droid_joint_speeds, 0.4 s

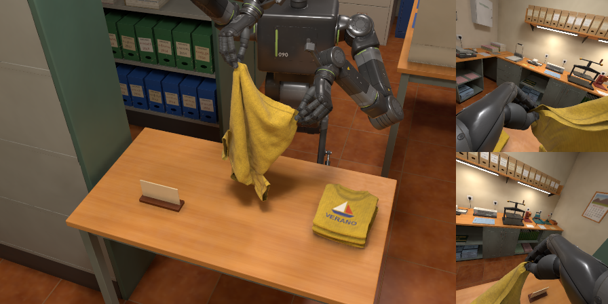R joints 142 24 -108 96 78 -90 114, 518 -119 569, 47 8 -88, 67 -69 29, 0, tips 16 42 125, 23 54 127, 3 47 126, -12 47 121, -28 49 109. L joints 55 22 -35 123 18 -94 97, 521 64 403, 50 -62 -61, -83 -54 -14, 0, tips 16 -39 125, 22 -51 126, 3 -46 125, -13 -47 122, -27 -49 110. Torso joints 360. Base. Camera 1717 157 1260, -75 -20 -64, -22 98 -5

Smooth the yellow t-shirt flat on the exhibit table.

[-0.02, 0.35, 0.04, 0.28, -0.13, 0.32, -0.38, 1.00, 0.000, 0.000, 0.000, 0.000, 0.000, 0.000, 0.000, 0.000, 0.000, 0.000, 0.000, 0.000, 0.000, 0.000, 0.000, 0.37, 0.13, 0.06, -0.21, 0.55, 0.01, -0.56, 1.00, 0.000, 0.000, 0.000, 0.000, 0.000, 0.000, 0.000, 0.000, 0.000, 0.000, 0.000, 0.000, 0.000, 0.000, 0.000, 0.001, 0.000, 0.000, 0.000]
